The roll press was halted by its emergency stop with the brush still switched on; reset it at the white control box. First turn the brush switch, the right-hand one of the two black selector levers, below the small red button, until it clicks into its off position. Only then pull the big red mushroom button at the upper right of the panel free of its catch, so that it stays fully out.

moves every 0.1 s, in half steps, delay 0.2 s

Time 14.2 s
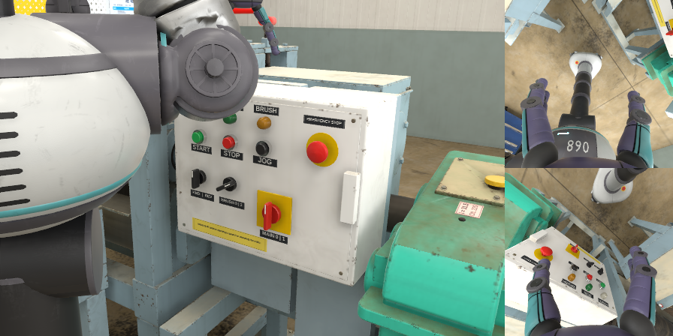C517 R498509424500600500402500479083t500450596i508549597m492549597e467459378 L438515419500600500598500521083t500550596i508451597m492451597e389475392

hold
R501512506504494498500t500504500i500496500m500496500
R502532519506486495500t500507500i500493500m500493500
R503544525509482491500t500510500i500490500m500490500
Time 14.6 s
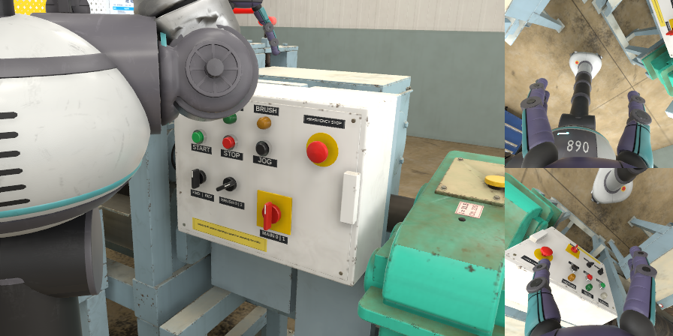C517 R498510425501600501403501477083t500451596i508548597m492548597e468459379 L438515419500600500598500521083t500550596i508451597m492451597e390475392

R502546523509480491500t500511500i500490500m500490500
R499548522509480491500t500509500i500489500m500489500
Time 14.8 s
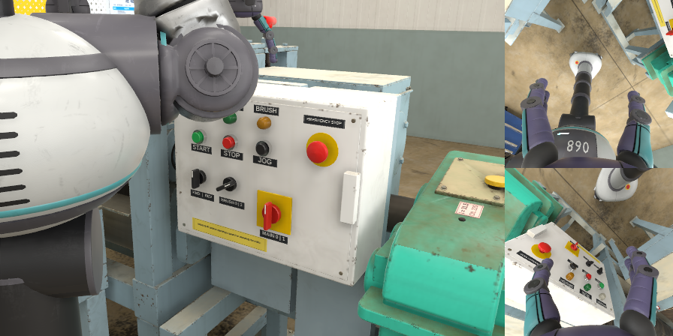C517 R498515428504600504404505471074t500457596i508542597m492542597e467459381 L438515419500600500598500521083t500550596i508451597m492451597e390475392

R499552521509480491500t500507500i500491500m500491500
R498552519509480491500t500505500i500496500m500496500
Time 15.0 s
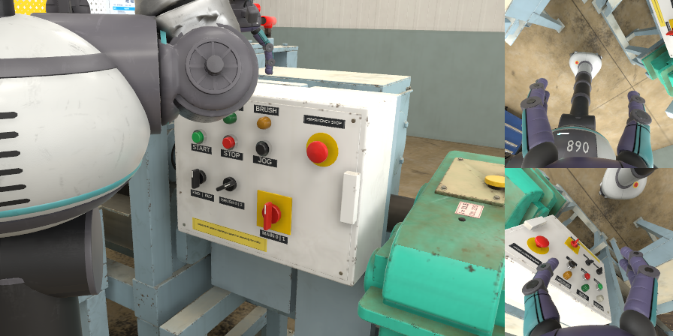C517 R498520430506599508407509464062t500463596i508536597m492536597e467460382 L438515419500600500598500521083t500550596i508451597m492451597e390475392

R498552519508480489500t500503500i500501500m500501500
R497552517510480489500t500506500i500492499m500492499
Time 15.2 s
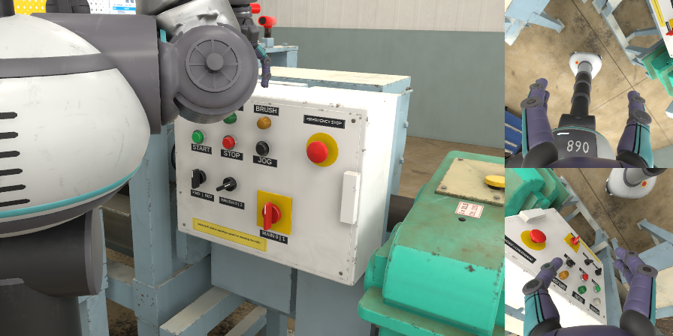C517 R498526432509599512410513458054t500466596i508532597m492532597e467461385 L438515419500600500598500521083t500550596i508451597m492451597e389475392

R497552517510480489500t500496500i500499500m500499500
R498552514507480488500t500499500i500498500m500498500e514506525
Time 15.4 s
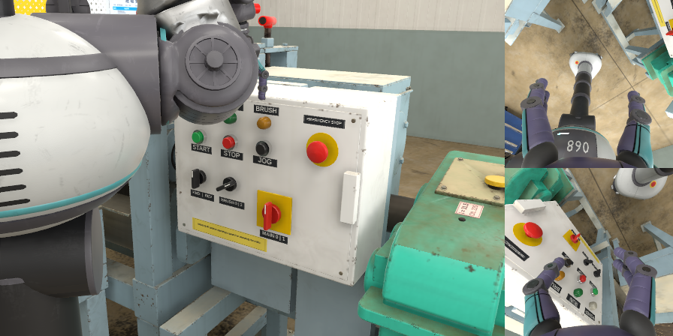C517 R498532434512598516414518452053t500468597i508532597m492532597e467461387 L438515419500600500598500521083t500550596i508451597m492451597e389475392

R497552512507480488500t500500499i500499500m500499500
R494552511509478487500i500501500m500501500
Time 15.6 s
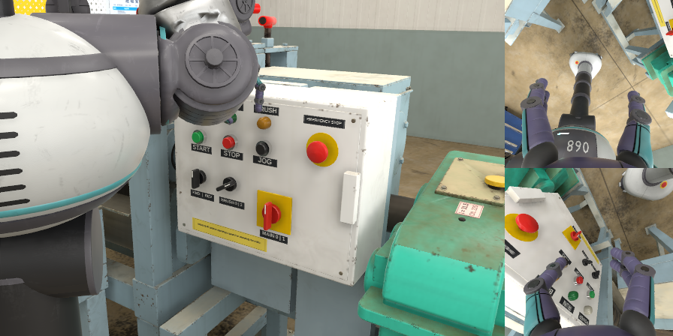C517 R498537436515597520419523446052t500466597i508529597m492529597e469462390 L438515419500600500598500521083t500550596i508451597m492451597e390475392

R493550510509480487500
R493546510508480485500t500501500
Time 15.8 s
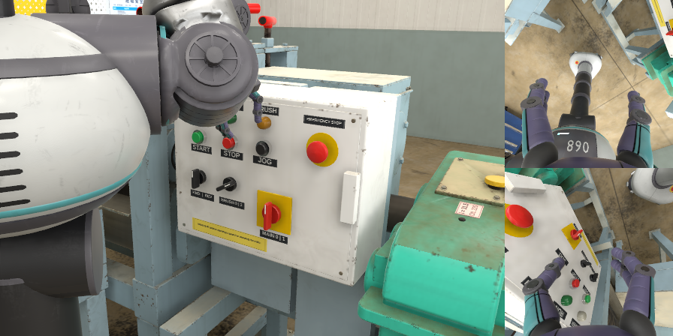C517 R497543438518595524425529441049t500468596i508529597m492529597e470463393 L438515419500600500598500521083t500550596i508451597m492451597e390475392

R493544510508480485500
R493542508508480485500
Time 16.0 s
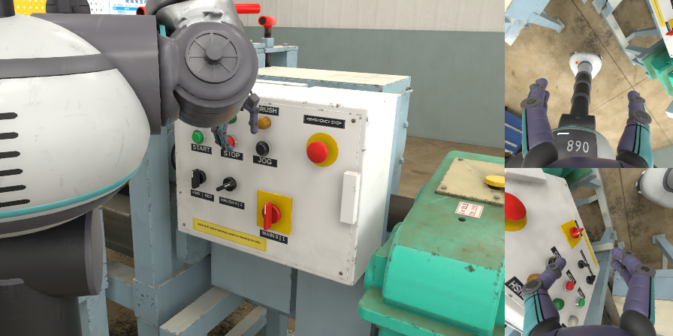C517 R497548439521594529431535436050t500469596i508530597m492530597e471465396 L438515419500600500598500521083t500550596i508451597m492451597e390475392

R494540505508480485500
R494538505508480485500
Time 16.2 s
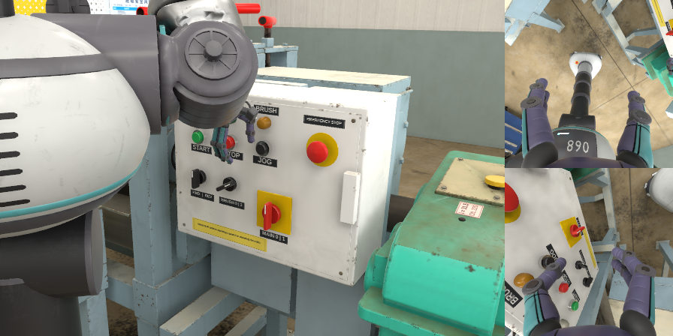C517 R496553440524591533438541433050t500469596i508530597m492530597e473466399 L438515419500600500598500521083t500550596i508451597m492451597e390475392

R493534508508482485500
R492532511509482482500e501528530
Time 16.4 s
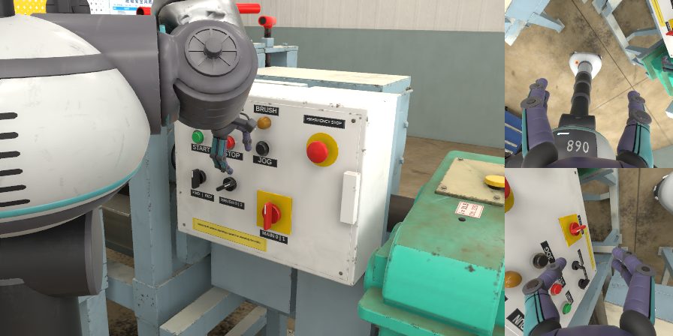C517 R495557440526589538446546429050t500469596i508530597m492530597e474469403 L438515419500600500598500521083t500550596i508451597m492451597e390475392

R492532511509482482500e501530530
R491528509509482482500e495530527
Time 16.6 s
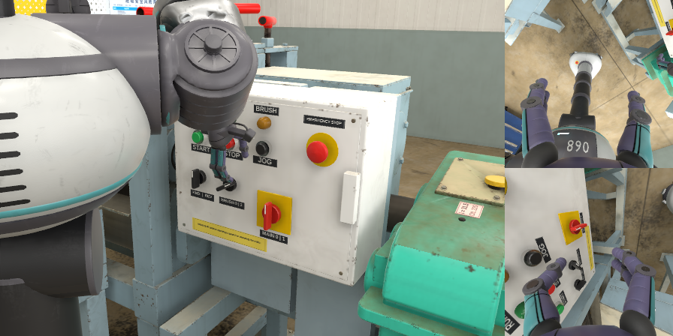C517 R494560442529586543454552428050t500469596i508530597m492530597e474472406 L438515419500600500598500521083t500550596i508451597m492451597e390475392

R489524510511482482500e489532523
R489524510510484480500e488534521
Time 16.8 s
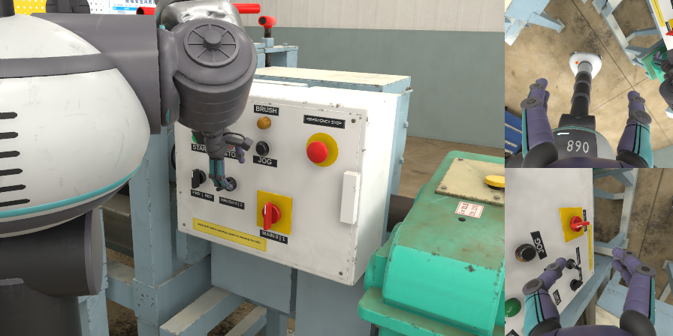C517 R494564443532582547462557427050t500469596i508530597m492530597e473475409 L438515419500600500598500521083t500550596i508451597m492451597e390475392

R492524511510484480500e488536521
R493522512510484480500e490536520
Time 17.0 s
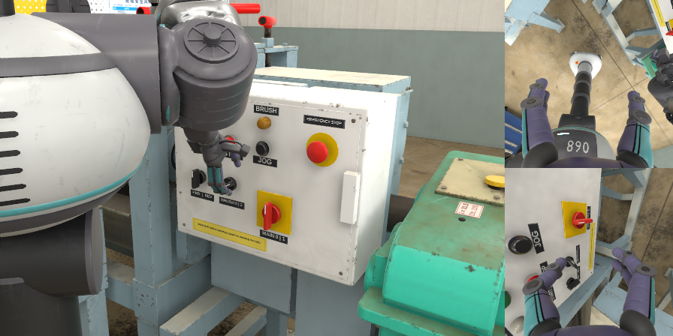C517 R492566444534578553471562427050t500469596i508530597m492530597e472478411 L438515419500600500598500521083t500550596i508451597m492451597e389475392

R491522513510486480500e490538520
R489520514512488479500e488540517
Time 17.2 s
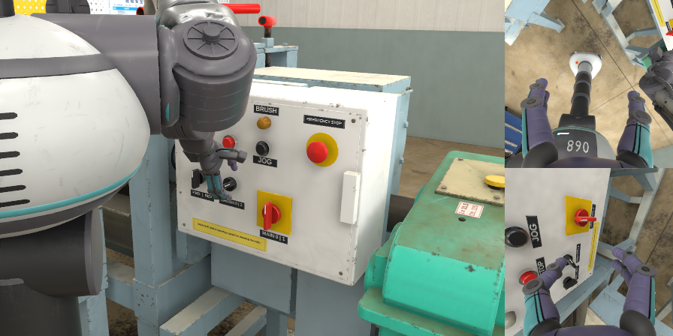C517 R492569446537573558481567428050t500469596i508530597m492530597e471482413 L438515419500600500598500521083t500550596i508451597m492451597e390475392

R490518516511488477500e487540515
R490518516511488477500e489540514
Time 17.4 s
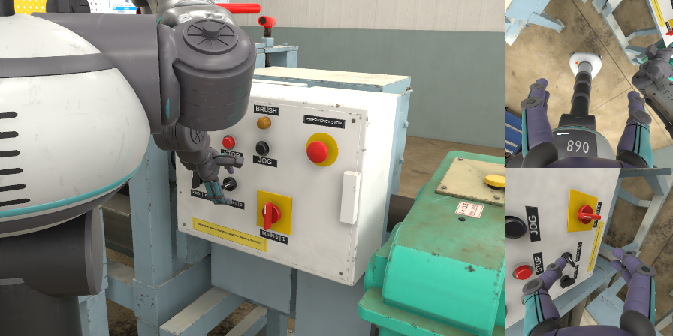C517 R491571447540567563489571430050t500469596i508530597m492530597e470487415 L438515419500600500598500521083t500550596i508451597m492451597e390475392

R493518514511488477500e493542514
R493516514510490475500e495542513
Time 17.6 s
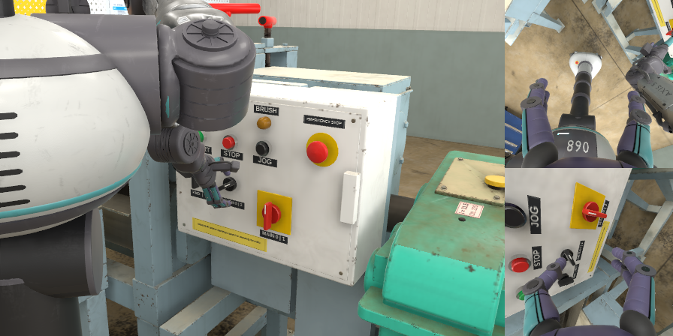C517 R490573449542561567499574433050t500469596i508530597m492530597e468491417 L438515419500600500598500521083t500550596i508451597m492451597e390475392

R492516517512492474500e494544511
R491516519512492474500e496546511
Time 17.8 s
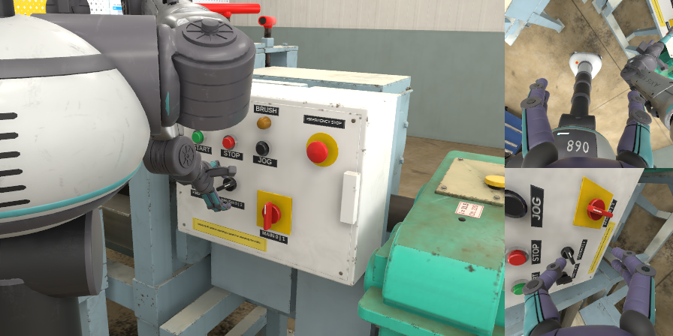C517 R489574451545554571508577436050t500469596i508530597m492530597e468496418 L438515419500600500598500521083t500550596i508451597m492451597e390475392

R491516519512492474500e498550510
R491516518512494474500e496548506
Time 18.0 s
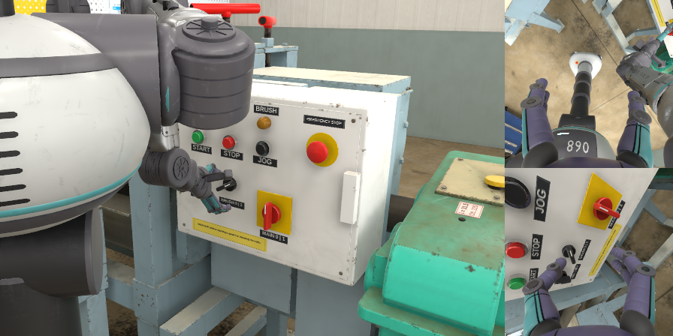C517 R488576453548546575518578440050t500469596i508530597m492530597e467501419 L438515419500600500598500521083t500550596i508451597m492451597e390475392

R489514518511496473500e498552505
R489514518513496472500e503552505
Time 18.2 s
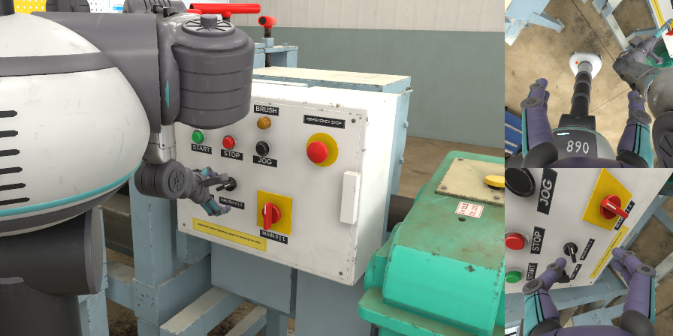C517 R487578455550538578527579444050t500469596i508530597m492530597e467506420 L438515419500600500598500521083t500550596i508451597m492451597e389475392

R489514518513496472500e497552499
R486514518513496472500e493552494
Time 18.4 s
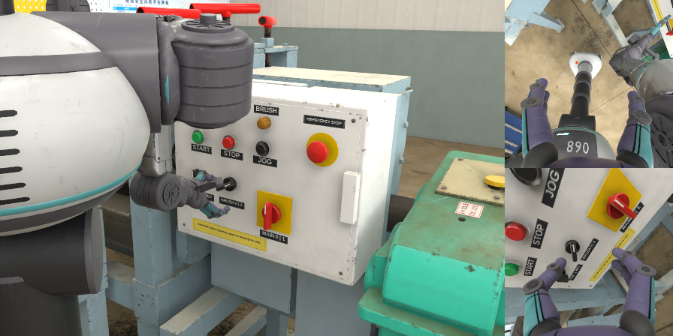C517 R486579457552529580536578449050t500469596i508530597m492530597e467511421 L438515419500600500598500521083t500550596i508451597m492451597e389475392

R482512517513496472500e495556494
R479512516516498473500e495554489
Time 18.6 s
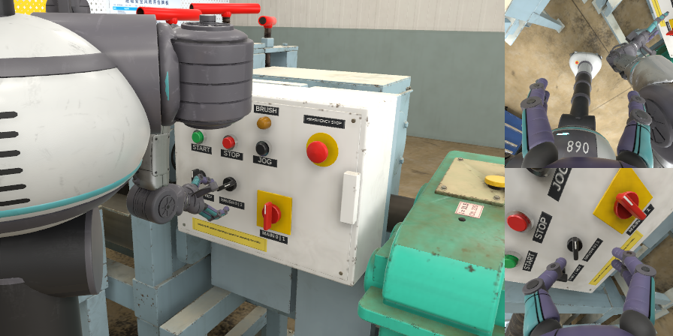C517 R484580459554519582544576453050t500469596i508530597m492530597e467517420 L438515419500600500598500521083t500550596i508451597m492451597e389475392

R477508517516498473500e491554485
R482504513511498482500
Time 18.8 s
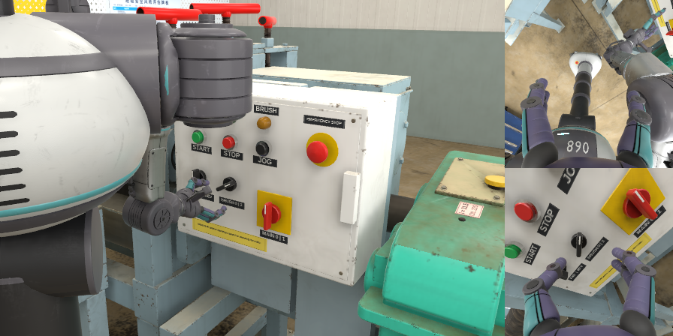C517 R482582461555509583553574457050t500469596i508530597m492530597e466523419 L438515419500600500598500521083t500550596i508451597m492451597e390475392

R491502504505498491500
R498500501
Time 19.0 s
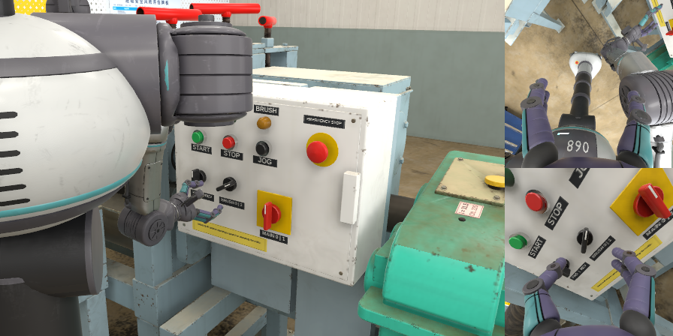C517 R480582463555501584559571461050t500469596i508530597m492530597e465527418 L438515419500600500598500521083t500550596i508451597m492451597e390475392

hold
hold
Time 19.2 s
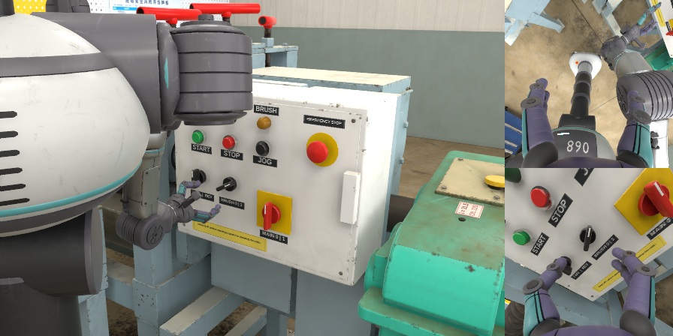C517 R480582463554500584560570462050t500469596i508530597m492530597e465528417 L438515419500600500598500521083t500550596i508451597m492451597e389475392

R503500501501500502500t500504500i500497500m500497500
R504498503502500504500t500507500i500493500m500493500
R505498506503500505500t500510500i500490500m500490500
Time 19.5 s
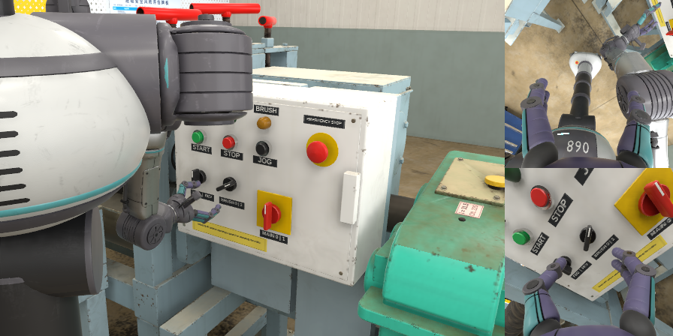C517 R480582463554500584559571462049t500470596i508530597m492530597e465528417 L438515419500600500598500521083t500550596i508451597m492451597e389475392

R506498508504500505500t500511500i500488500m500488500
R508498507504500505500t500509499i500493499m500493499
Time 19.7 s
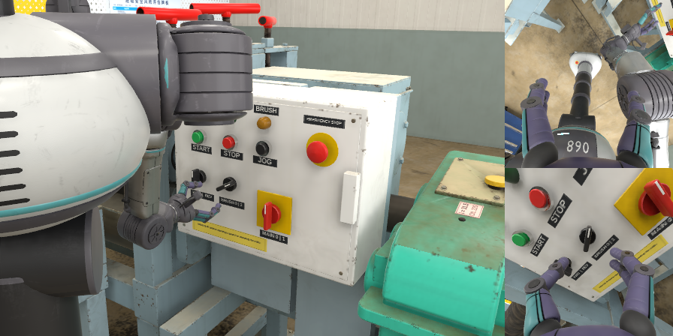C517 R480582464554500584558572462039t500475596i508525597m492525597e465528418 L438515419500600500598500521083t500550596i508451597m492451597e389475392

R508498507503500505500t500501500i500499500m500499500
R506498508503500505500t500501500i500498500m500498500
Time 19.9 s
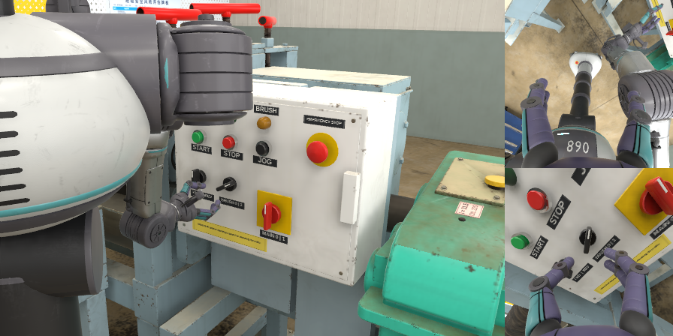C517 R481582464554500584557574464027t500481596i508519597m492519597e466528418 L438515419500600500598500521083t500550596i508451597m492451597e389475392

R506498508503500505500t500507498i500494499m500494499
R506498508503500505500t500519493i500485495m500485495
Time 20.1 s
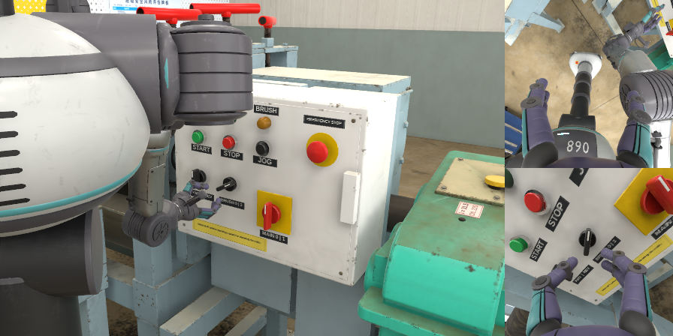C517 R482582465554500584555575464027t500481596i508519597m492519597e467528418 L438515419500600500598500521083t500550596i508451597m492451597e389475392

R506496508504500505500t500501500i500499500m500499500
R506496508504500505500
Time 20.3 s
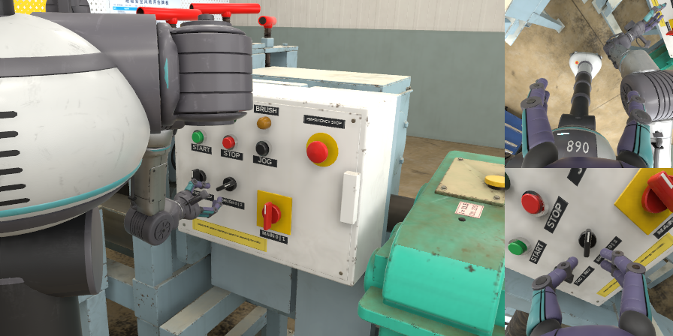C517 R483582466554500584554577465014t500488594i508514596m492514596e467528418 L438515419500600500598500521083t500550596i508451597m492451597e389475392

R507498510503502505500
R507498510503502505500i500503501m500503501
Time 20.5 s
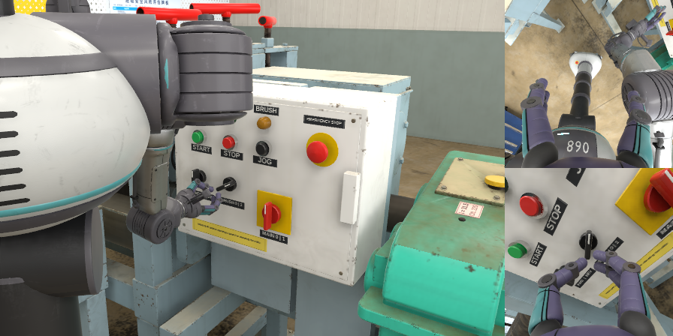C517 R483581467554500584553578466013t500488594i508513596m492513596e468528419 L438515419500600500598500521083t500550596i508451597m492451597e389475392

R506498508502500504500
R506498508504500503500
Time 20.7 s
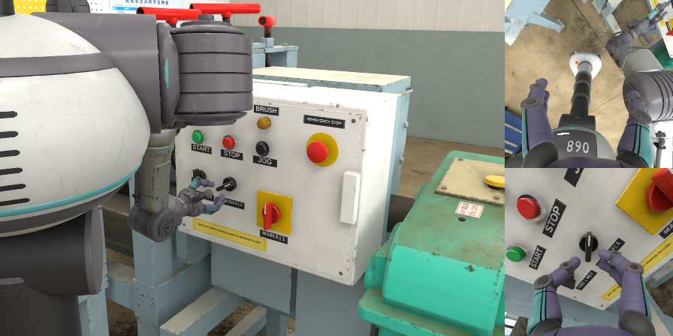C517 R484581468555500584551580467020t500484596i508516597m492516597e468528419 L438515419500600500598500521083t500550596i508451597m492451597e389475392

R508500507504500505500
R508500507503500505500
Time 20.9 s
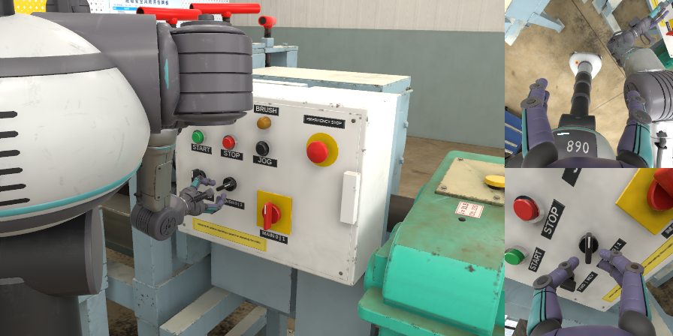C517 R485581469555500584550580467021t500484596i508516597m492516597e469528419 L438515419500600500598500521083t500550596i508451597m492451597e389475392

R509498509503500505500
R507498510504500505500
